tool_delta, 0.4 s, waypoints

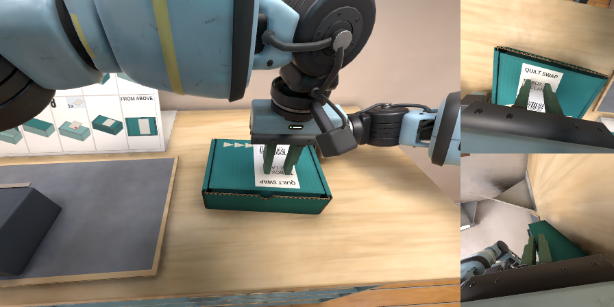R 113 270 306, -98 20 3, 20 98 0, 7. L 85 250 210, 0 100 -1, -100 0 3, 26. Base. Head -3 46. Camera 1181, 0 72 70, 100 0 0

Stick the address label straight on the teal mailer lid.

R499500500500500500502 L479500502500499500500 B500500500
